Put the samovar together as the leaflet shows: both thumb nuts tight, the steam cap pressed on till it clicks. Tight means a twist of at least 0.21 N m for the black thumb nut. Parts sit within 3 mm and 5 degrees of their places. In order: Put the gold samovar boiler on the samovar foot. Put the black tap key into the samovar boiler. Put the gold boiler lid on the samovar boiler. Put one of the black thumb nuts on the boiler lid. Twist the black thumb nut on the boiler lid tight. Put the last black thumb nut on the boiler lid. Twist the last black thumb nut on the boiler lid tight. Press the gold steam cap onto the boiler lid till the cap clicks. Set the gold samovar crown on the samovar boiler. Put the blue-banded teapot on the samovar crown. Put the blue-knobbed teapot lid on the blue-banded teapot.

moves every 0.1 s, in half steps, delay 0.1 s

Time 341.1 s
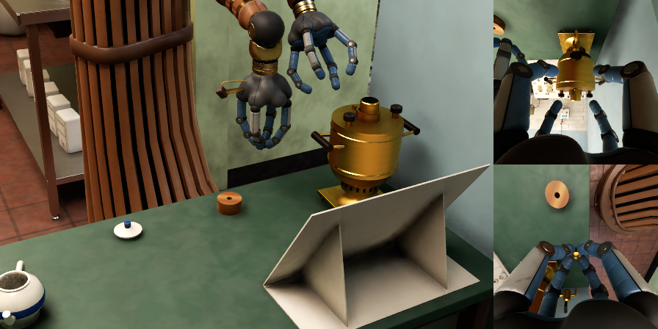C530 R521689627501600499536500593014t500484678i517501678m500518678r483500678e470598715 L561661655530568433544553573095t500557679i557500678m500443679r443500679e469614779

R516420472e532492484
R520424467e536492480
R521424466e539490474
R524424465e541488471
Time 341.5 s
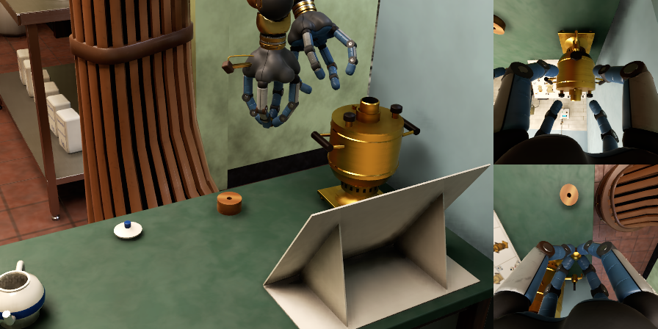C530 R525672620500600499536501593014t500484678i517501678m500518678r483500678e476595714 L561661655530568433544553573095t500557679i557500678m500443679r443500679e469614779

R524424465e543486470
R523426467e546484469
R527432471e545482471
R534442481e543478476
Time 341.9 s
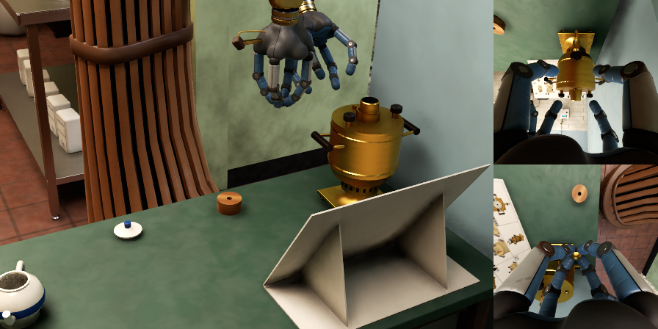C530 R530656613500600500536500593014t500484678i517501678m500518678r483500678e485592708 L561661655530568433544553573095t500557679i557500678m500443679r443500679e469614779

R549462499
R565482518
R576492527
R579494529e533470500
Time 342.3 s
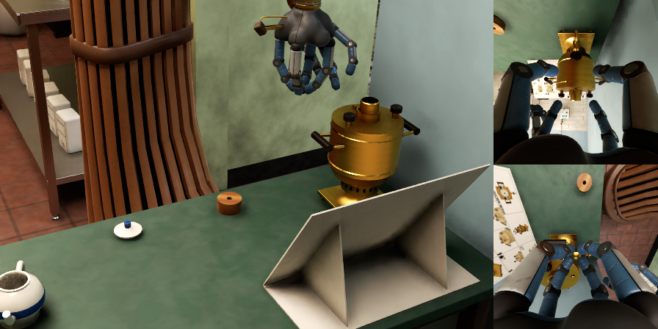C530 R543649614499600500536500593014t500484678i517501678m500518678r483500678e493588705 L561661655530568433544553573095t500557679i557500678m500443679r443500679e469614779

R580494532501500498500e535466501
R578496535i467499476m501466476r533501476e529470499
R577498535e526474497
R572502530e525476494
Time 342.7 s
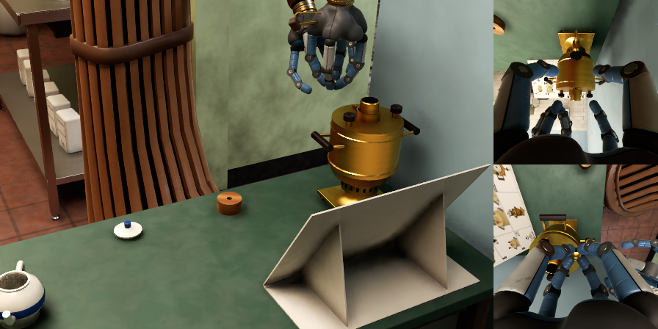C530 R561648621499600500536500593014t500484678i517500678m500518678r483500678e500581705 L561661655530568433544553573095t500557679i557500678m500443679r443500679e468614779

R559514524e520482490
R543530516e511494486
R523538507e496514480
R504538500e489522481
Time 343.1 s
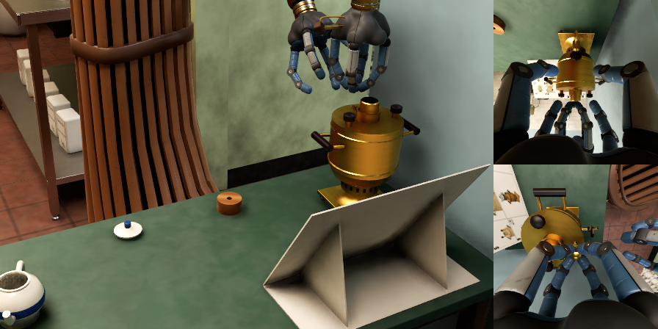C530 R574653625499600500536500593014t500484678i517500678m500518678r483500678e504577703 L561661655530568433544553573095t500557679i557500678m500443679r443500679e468613779

R495522497
R494506499
hold
hold
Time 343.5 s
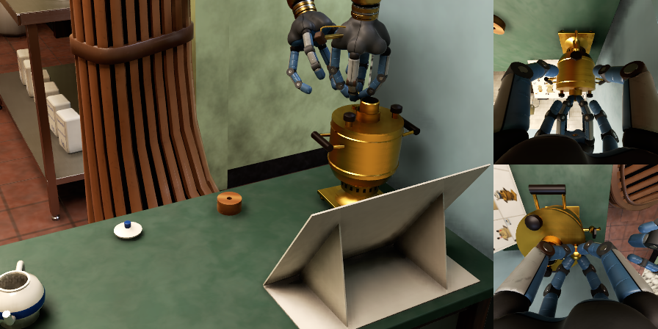C530 R574657625500600500536500593014t500484678i517500678m500518678r483500678e502580701 L561661655530568433544553573095t500557679i557500678m500443679r443500679e468613779

R498504499
R501510498
R500512500
R497510501
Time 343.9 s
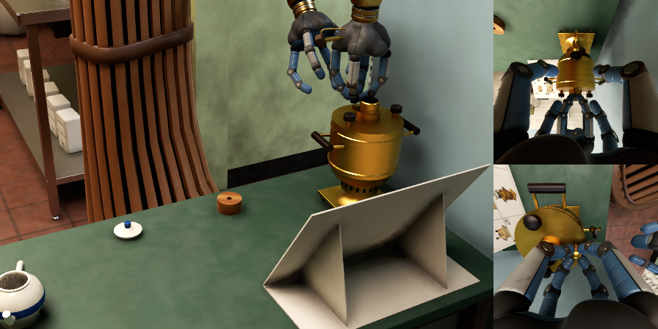C530 R575659625500600500536500593014t500484678i517500678m500518678r483500678e502580700 L561661655530568433544553573095t500557679i557500678m500443679r443500679e468613779

hold
R497500501
hold
hold
R496504498
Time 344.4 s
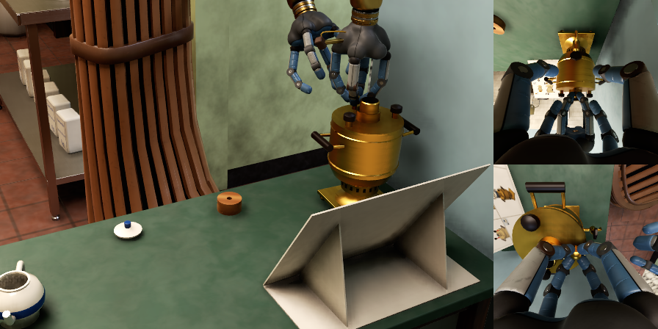C530 R575660625500600500536500593014t500484678i517500678m500518678r483500678e502581700 L561661655530568433544553573095t500557679i557500678m500443679r443500679e468613779

R496508498
R496510498
R498508499
hold
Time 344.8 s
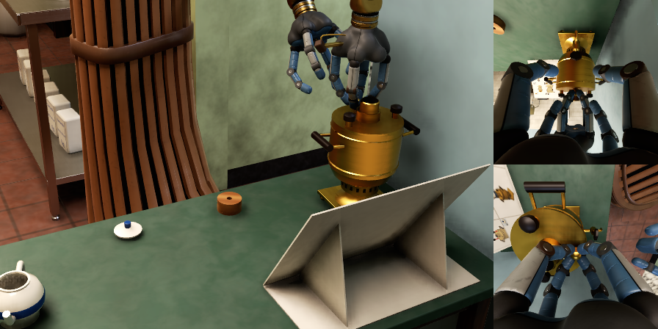C530 R575662625500600500536500593014t500484678i517500678m500518678r483500678e502581699 L561661655530568433544553573095t500557679i557500678m500443679r443500679e468613779

hold
hold
R497504501
R497508501
R497510501
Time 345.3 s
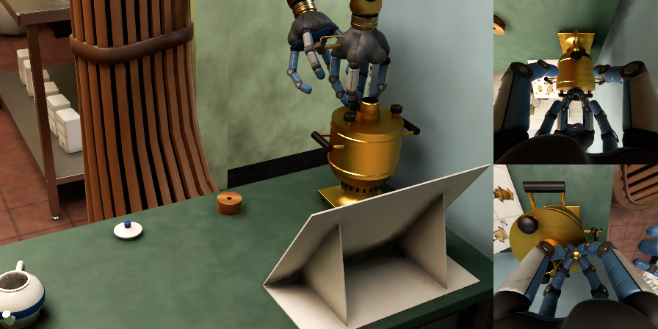C530 R575663625500600500536500593014t500484678i517500678m500518678r483500678e502582699 L561661655530568433544553573095t500557679i557500678m500443679r443500679e468613779

R498508499
hold
hold
hold
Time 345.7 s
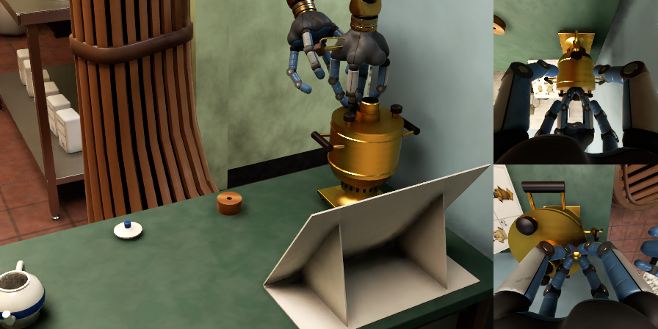C530 R574664625500600500536500593014t500484678i517500678m500518678r484500678e501582698 L561661655530568433544553573095t500557679i557500678m500443679r443500679e469613779

R500510500
R500512500
R498516499
R498520499
hold
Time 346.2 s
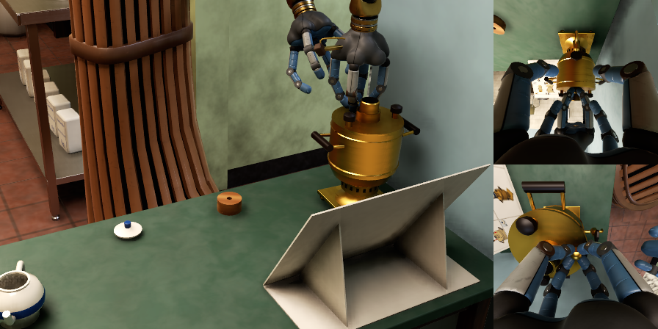C530 R574664625500600500536500593014t500485678i517500678m500518678r484500678e501582698 L560661655530568433544553573095t500557679i557500678m500443679r443500679e469613779

hold
R498516499
R498510499
R498506499
R498500499e505496503
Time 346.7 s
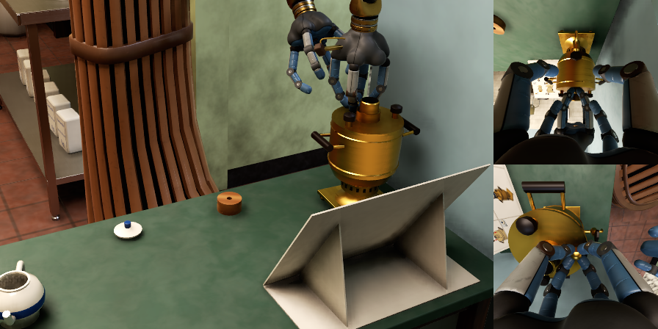C530 R574664625500600500536500593014t500485678i517500678m500518678r484500678e501582698 L561661655530568433544553573095t500557679i557500678m500443679r443500679e469614779

R498496499
R498494499
hold
hold
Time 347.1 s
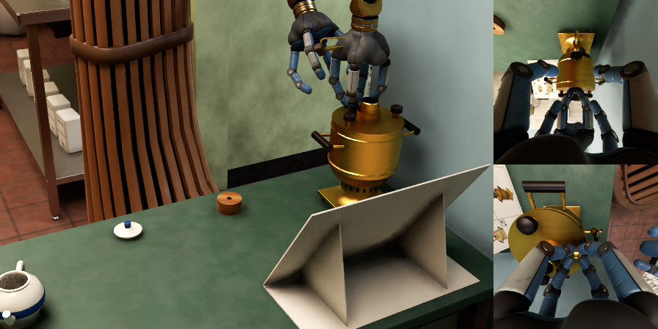C530 R575664625500600500536500593014t500484678i517500678m500518678r484500678e502582699 L561661655530568433544553573095t500557679i557500678m500443679r443500679e469614779

R496492498
R496490498
hold
R498496499
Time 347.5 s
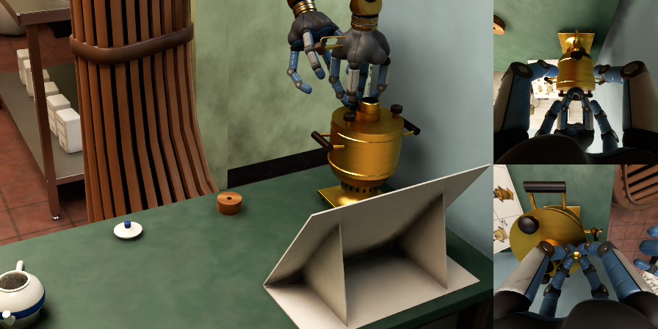C530 R575663625500600500536500593014t500484678i517500678m500518678r484500678e502582699 L561661655530568433544553573095t500557679i557500678m500443679r443500679e468614779

hold
hold
R496492500
R496484500
R497480501
